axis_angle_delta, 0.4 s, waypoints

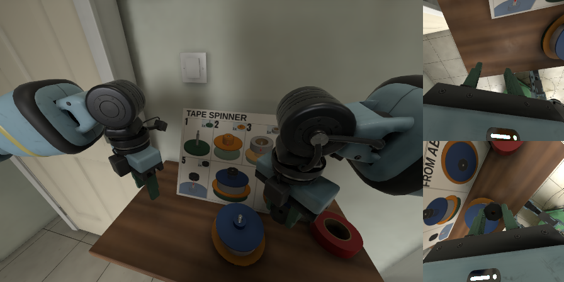R 445 -77 143, 8 -9 -99, -71 -70 0, 35. L 439 230 143, 0 0 -100, -40 -92 0, 49. Base. Head 13 30. Camera 238 21 415, 84 20 -50, 23 -97 0

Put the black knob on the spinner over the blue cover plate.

right position: 0.2 5.5 -0.2; rotation: 0.01 0.00 1.00 51.9; gripper: 2.6
left position: 0.0 0.0 0.0; rotation: -0.04 0.87 -0.49 0.1
base: 0.0 0.0 0.0
